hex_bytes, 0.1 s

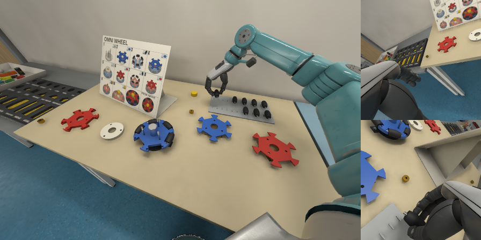R 170 300 494, 21 98 -1, -97 21 16, 20, tips 15 29 124, 24 65 125, 6 64 125. L -483 115 -61, 0 100 0, 38 0 -92, 96, tips 15 12 123, 21 -106 124, 4 -106 125. Base. Head -23 44. Camera 383, 0 70 72, 100 0 0

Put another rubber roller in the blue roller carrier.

8C58BC7A983F7D5782F2C800800800800800800800800800800800800800800800000800800800800800800800800800800800800800800
